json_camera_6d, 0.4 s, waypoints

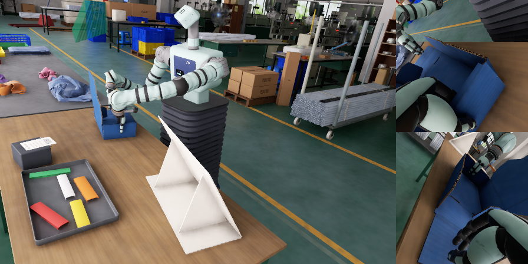R -532 -150 1783, -8 95 30, 16 31 -94, 8, tips 13 30 104, 18 50 105, 4 50 106. L -388 -6 1461, -5 97 25, 28 26 -92, 3, tips 13 -29 104, 17 -46 105, 2 -44 103. Base. Camera 1462, 10 -91 -40
{"right": {"position": [-0.532, -0.150, 1.783], "rotation": [0.984, 0.032, 0.174, 0.155, 0.314, -0.937], "gripper": 0.008, "thumb": [0.013, 0.030, 0.104], "index": [0.018, 0.050, 0.105], "middle": [0.004, 0.050, 0.106]}, "left": {"position": [-0.388, -0.006, 1.461], "rotation": [0.958, -0.021, 0.285, 0.280, 0.257, -0.925], "gripper": 0.003, "thumb": [0.013, -0.029, 0.104], "index": [0.017, -0.046, 0.105], "middle": [0.002, -0.044, 0.103]}, "base": [0.000, 0.000, 0.000]}

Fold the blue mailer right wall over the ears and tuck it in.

{"right": {"position": [-0.572, -0.145, 1.762], "rotation": [0.953, -0.020, 0.302, 0.292, 0.324, -0.900], "gripper": 0.008, "thumb": [0.013, 0.029, 0.104], "index": [0.018, 0.050, 0.105], "middle": [0.004, 0.050, 0.105]}, "left": {"position": [-0.390, -0.006, 1.462], "rotation": [0.960, -0.020, 0.281, 0.277, 0.254, -0.927], "gripper": 0.000, "thumb": [0.014, -0.065, 0.082], "index": [0.016, -0.022, 0.091], "middle": [0.004, -0.035, 0.098]}, "base": [0.000, 0.000, 0.000]}
